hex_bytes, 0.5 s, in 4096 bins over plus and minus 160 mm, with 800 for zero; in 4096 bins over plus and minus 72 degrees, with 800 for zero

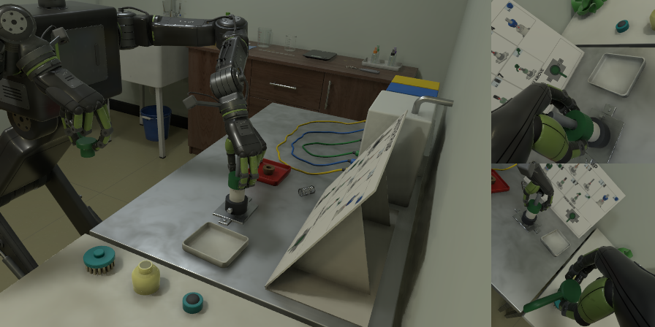R -276 338 716, -1 100 1, 98 1 -20, 30, tips 15 23 124, 24 68 126, 6 69 125, -10 43 56, -22 42 51. L 17 472 842, 0 100 1, -51 0 86, 37, tips 14 -20 124, 24 -73 125, 7 -71 125, -10 -43 56, -22 -42 51. Base. Camera 563, 3 46 89, 100 -7 0

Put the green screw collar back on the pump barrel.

800804801800800800D678008008008008008008008008008008008008008008007FB7F07F9800805C2AC2E800800800800800800800800800800800800800800800800800800
